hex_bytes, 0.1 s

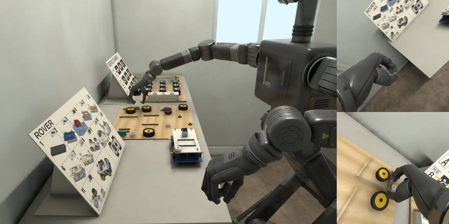R -174 490 1372, 1 100 0, -100 1 9, 36, tips 15 21 124, 24 72 126, 7 72 125, -10 40 66, -21 39 60. L 123 399 462, 0 100 0, 97 0 -23, 5, tips 15 -37 124, 24 -56 125, 6 -57 125, -10 -40 66, -22 -39 60. Base. Camera 551, 0 38 93, 100 0 0

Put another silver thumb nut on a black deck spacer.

78E83981F80680D7F09F9800800800800800800800800800800800800800800800800800800800800800F1E800800800800800800800800800800800800800800800800800800
